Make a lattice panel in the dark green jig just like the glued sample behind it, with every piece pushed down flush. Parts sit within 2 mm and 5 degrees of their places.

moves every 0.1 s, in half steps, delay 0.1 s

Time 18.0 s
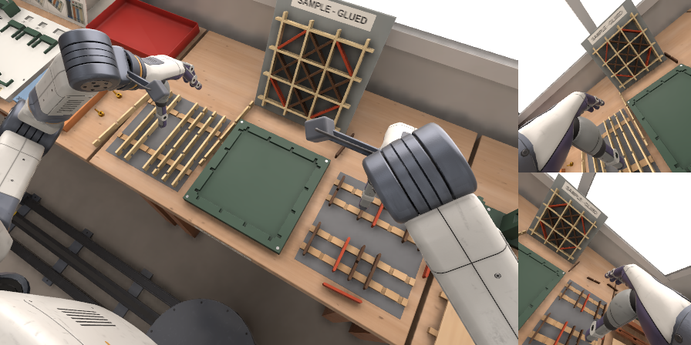C563 R541614304500600500552500586096t515488623i521606624m504606625r487607622l472604602e564593212 L450630356500600500448500414096t515512623i521394624m504394625r487393622l472396602e371632343

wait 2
Li501500500r500511501l500502501
Li502500500m501500500r500542494l502524507
Lm502500500r502564467l506554496
Li502500500r503552448l507562468
Lr502525456l504538454
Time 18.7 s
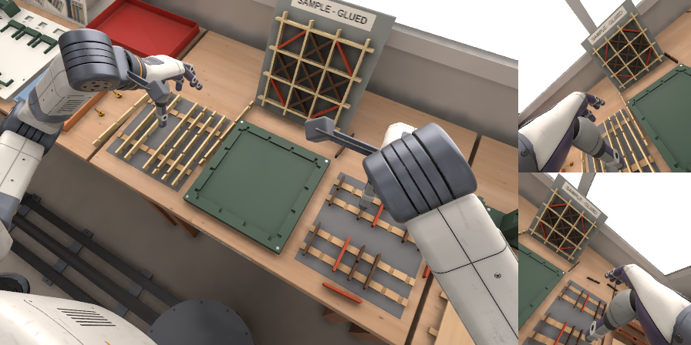C563 R541614304500600500552500586096t515488623i521606624m504606625r487607622l472604602e564593212 L450630356500600500448500414096t515512623i523395624m505394625r488449604l476436606e371632343

Ll502512462
Lr500500495l500500484
Lr500499495l501500495
Rm500498500
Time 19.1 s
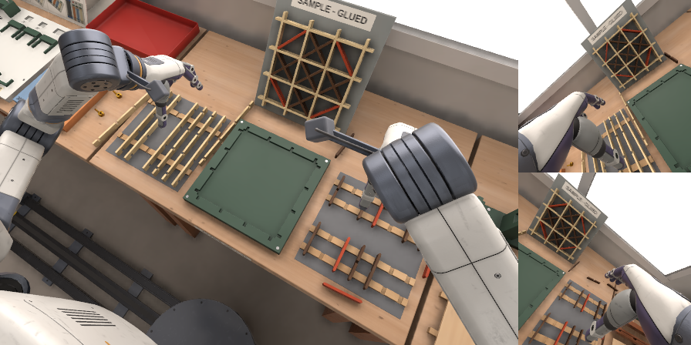C563 R541614304500600500552500586096t515488623i521606624m504606625r487607622l472604602e564593212 L450630356500600500448500414096t515512623i524395624m506394625r490461570l478462561e371632343

Ri498500500m500481499r500489501l500498501
Ri496500500m500456485r500458494l502476507 Ll500500499
Ri495500500m502445462r502436467l506446496
Rm502458456r503448447l507438468
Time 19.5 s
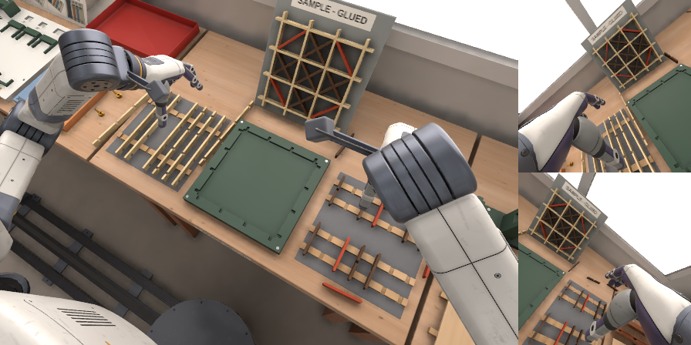C563 R541614304500600500552500586086t515488623i518605624m504573618r487578620l473590608e564593212 L450630356500600500448500414096t515512623i524395624m506394625r490460566l479461560e371632343

Ri498500500m502481468r502476456l504462454
Rm501495487l502488462
Rm500499494l500500484
Rt500501500i500499500m500500495r500501495l501500494 Lt500499500i500501500m500501500
